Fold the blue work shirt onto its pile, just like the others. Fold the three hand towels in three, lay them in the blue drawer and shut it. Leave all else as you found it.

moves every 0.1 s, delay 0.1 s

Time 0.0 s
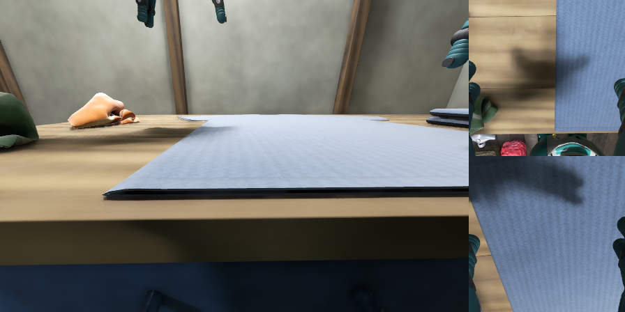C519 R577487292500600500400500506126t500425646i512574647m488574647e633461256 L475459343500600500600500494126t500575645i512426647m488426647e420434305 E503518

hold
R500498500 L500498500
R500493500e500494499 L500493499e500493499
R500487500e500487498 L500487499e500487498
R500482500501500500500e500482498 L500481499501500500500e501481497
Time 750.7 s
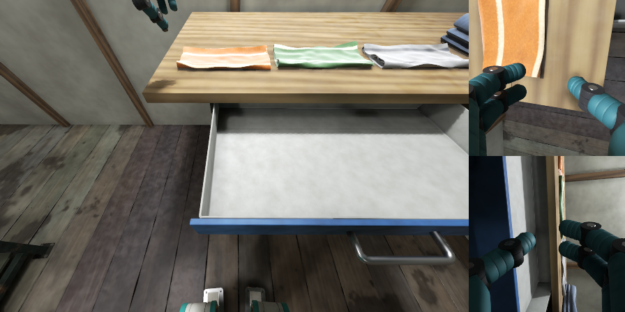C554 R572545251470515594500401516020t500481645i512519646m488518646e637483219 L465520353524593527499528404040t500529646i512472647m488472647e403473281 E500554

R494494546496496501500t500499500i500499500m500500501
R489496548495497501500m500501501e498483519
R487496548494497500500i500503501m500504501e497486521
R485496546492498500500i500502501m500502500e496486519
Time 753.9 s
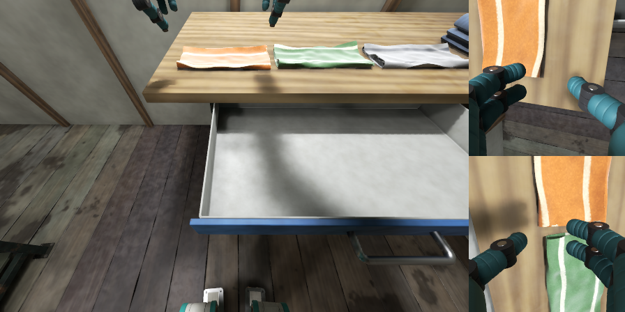C554 R520520360488596524501476597037t500472646i512526647m488526647e570442289 L465520353524593527499528404040t500529646i512472647m488472647e403473281 E500554

hold
R500502500
hold
hold
R500500500
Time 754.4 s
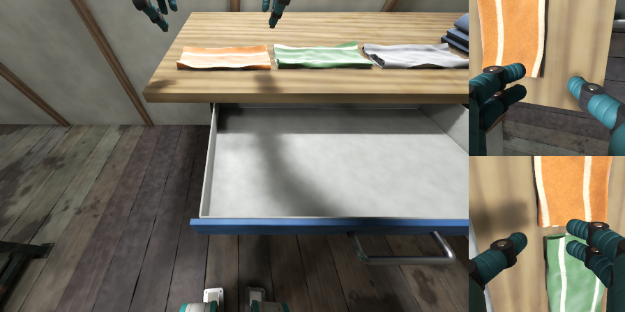C554 R520521360488596524501476597037t500472646i512526647m488526647e570442289 L465520353524593527499528404040t500529646i512472647m488472647e403473281 E500554

hold
R500502500 L500502500
R500513499498500500500e507519506 L500514500498500500500e499506503
R500527498497500500500e519542513 L500527499497500500500e495515509
R501535499e525556517 L500534499497500500500e489523512
R500527501500500500500e525556515 L500527500e488523512
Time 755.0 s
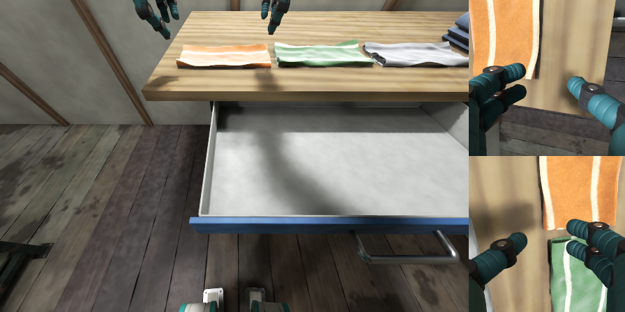C554 R520525359488597521501479598037t500472646i512526647m488526647e573449292 L465524353524594524499525403040t500529646i512472647m488472647e402473283 E500554

R500517502e520550511 L500517501e488520510
R500513501502500500500e515547509 L500512500502500500500e490520509
R500508501e512545507 L500509501502500500500e491519508
R501501501502500500500e508540506 L500501502502500500500e493514507
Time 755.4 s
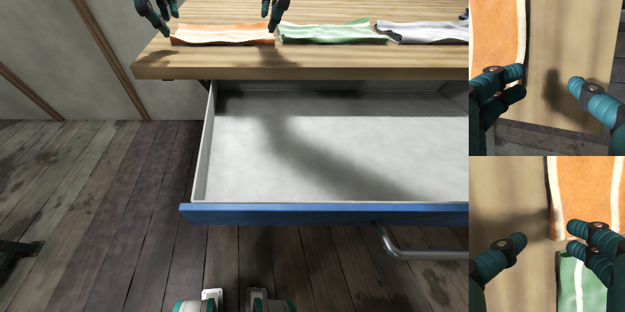C554 R520522360488597521500479598037t500472646i512526647m488526647e582459298 L465521354524594524499525403040t500529646i512472647m488472647e397470288 E500554

R500495501e502526502 L500495501
Re498509500
hold
hold
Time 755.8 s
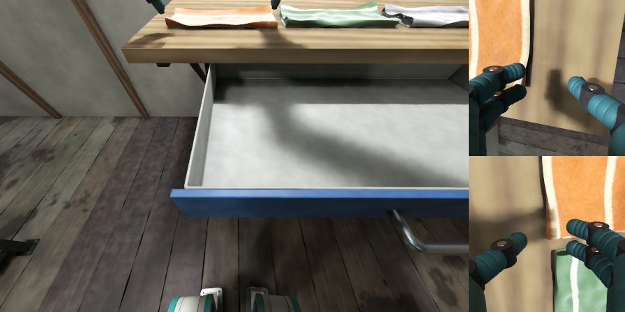C554 R520513362488596524501476597037t500472646i512526647m488526647e584464300 L465513355524593526499528404040t500529646i512472647m488472647e395467290 E500554

R500502500500500500500 L500502500500500500500
R500501500 L500501500 E500495
E500474
E500445
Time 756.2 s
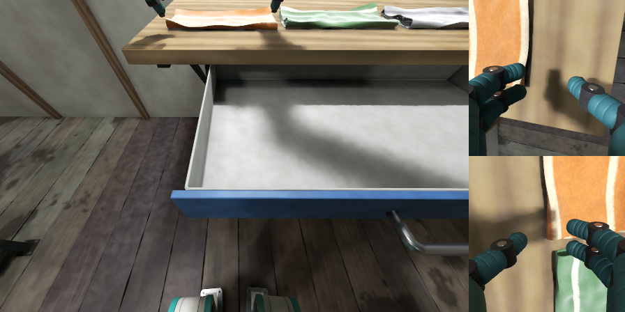C554 R520515361488596523501477597037t500472646i512526647m488526647e584465300 L465514355524594526499527404040t500529646i512472647m488472647e395467290 E500554

E500421
E500416
E500434
hold
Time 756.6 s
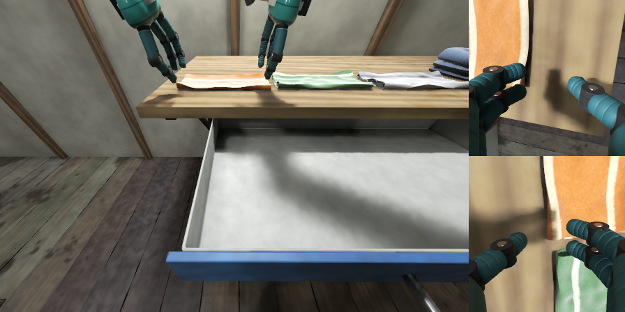C538 R520521358488597523501477597037t500472646i512526647m488526647e584471296 L465520351524594526499527404040t500529646i512472647m488472647e395473287 E500538

hold
hold
hold
hold
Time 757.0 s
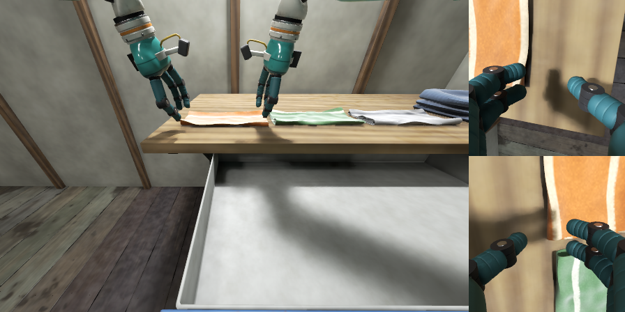C530 R520524357488597523501477597037t500472646i512526647m488526647e584474295 L465523350524594526499527404040t500529646i512472647m488472647e395476286 E500530

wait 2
R497503505499500498500 L503502512498499504500t500499500i500501500m500501500
R494505510498501497500t500501500i500499500m500499500 L505505524496498507500
R494508512497501497500 L506509526495497509500t500495499i500503499m500504499
R496512511497501497500 L505512522496497509500t500498500i500502500m500502500
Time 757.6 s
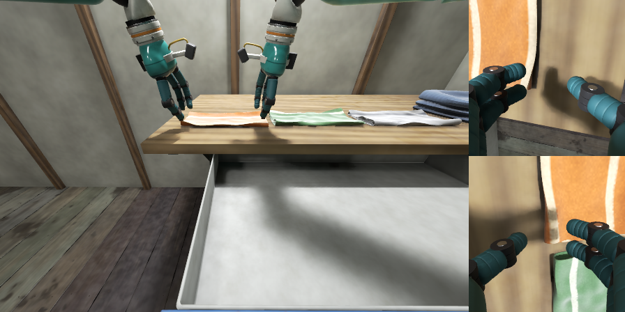C530 R519525359490597522501478598037t500472646i512526647m488526647e580473297 L466524355519595523499524403039t500528646i512473647m488473647e402475290 E500530

R497516509498500497500t500501500i500499500m500499500 L504516516497498508500t500495499i500504499m500504499
R498518507498500497500 L502519511497498506500t500501500i500501500m500500501
R499513504 L501513506498499504500t500501500m500499500
Lm500499500
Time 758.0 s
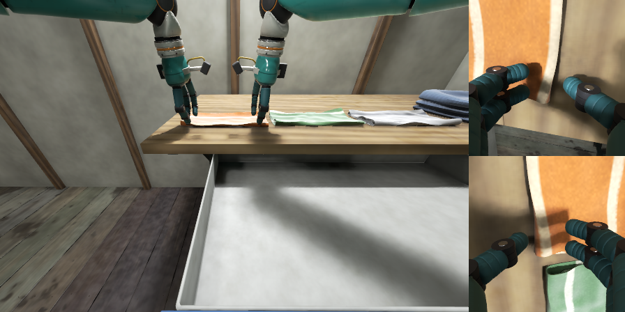C530 R518531363495598517500483598034t500474646i512525647m488525647e571475298 L467532363506598518500518402032t500524645i512476646m488476646e415476296 E500530

L500500500
hold
R500501500
hold
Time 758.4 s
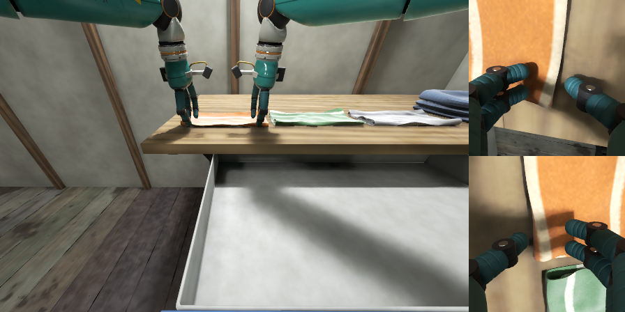C530 R518532363495598517500483598034t500474646i512525647m488525647e571476298 L467532363505598517500517402034t500526645i512475646m488475646e416476296 E500530

R500500500 L500499500
R500498500 L500498501
hold
L501499501
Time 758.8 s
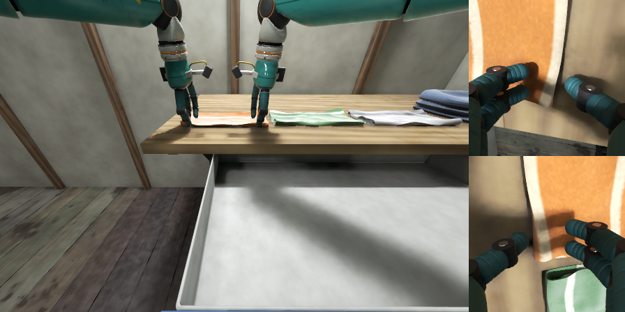C530 R518532363495598517500483598034t500474646i512525647m488525647e571476298 L467532364505598517500518402034t500526645i512475646m488475646e416476296 E500530

hold
L500500500
hold
R499502500 L500502500
R499503501 L500503500
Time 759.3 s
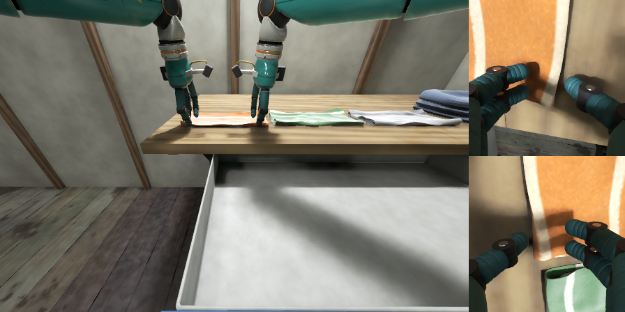C530 R518532363495598517500483598034t500474646i512525647m488525647e571475298 L467532364505598517500517402034t500526645i512475646m488475646e417475296 E500530

R500503501 L500503500
R500503501 L500502501
R500503500 L500503501
R500503500 L500503500
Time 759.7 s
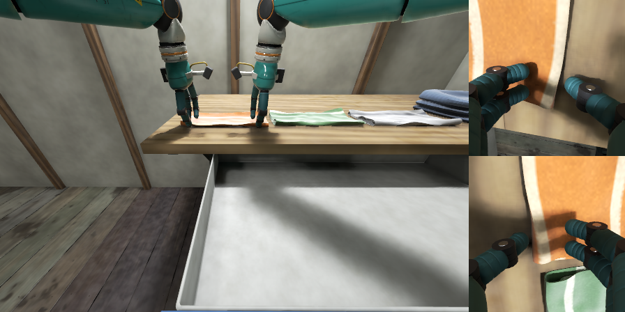C530 R517533364495598517500483598034t500474646i512525647m488525647e570476298 L467533364505598517500517402034t500526645i512475646m488475646e417476296 E500530

R501503501 L500503500
L500503501
R500502500
hold
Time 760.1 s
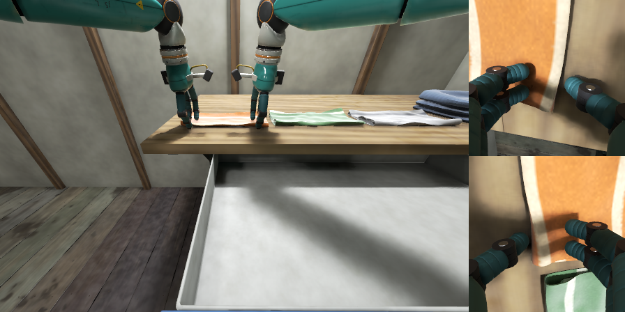C530 R517534364495598517500483598034t500474645i512525647m488525647e570476298 L467534364505598517500517402034t500526645i512475646m488475646e417477296 E500530

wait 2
R500503501 L501502500
hold
L500502501t500500501
L500503501
Rt500499501 Lt500501501
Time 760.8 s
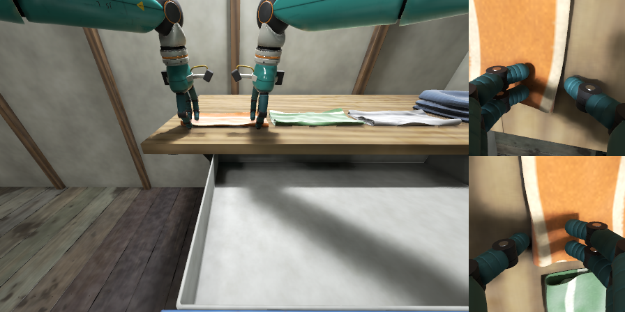C530 R517534364495598517501483599033t500474645i512525647m488525647e570477298 L467534364505598517500517402033t500526645i512475646m488475646e417477296 E500530

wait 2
R500503501500500500500
R500503501499500500500 L500504502499500500500
R500503501498500500500 L500504502497500500500t500502501
R500504501497500500500t500498501 L500504502497500500500
R500504501497500500500 L500503501497500500500
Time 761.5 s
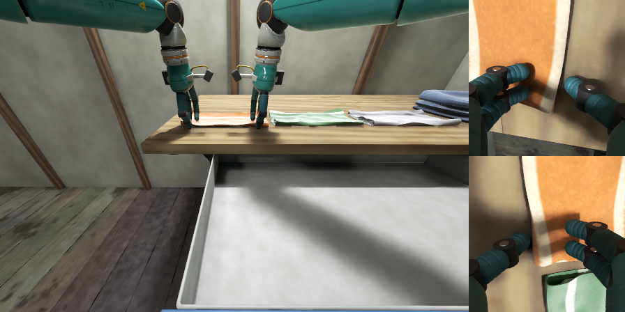C530 R517534364495599515501485599033t500475645i512525647m488525647e569476299 L467534364505599515499515401033t500526645i512475646m488475646e419476297 E500530

R500504501498499500500 L500504501497500500500
R500503501499499500500t500497501 L500503501498500500500
R500503501499500500500t500497500
hold
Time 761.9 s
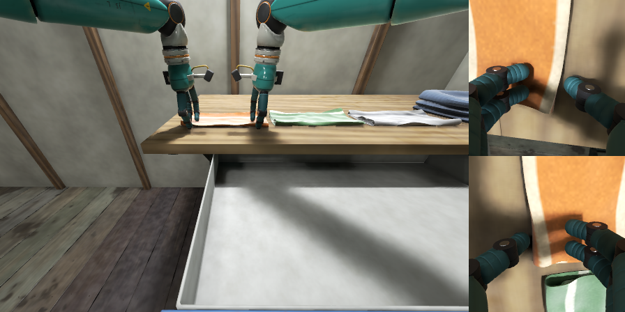C530 R517535364495599512500488599033t500475646i512525647m488525647e566476299 L467535364505599510499510401033t500525646i512475646m488475646e421476298 E500530

Rt500497500 L500503500t500503501
R500503500
Rt500497501
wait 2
R500504500499500500500 L500504501498500500500
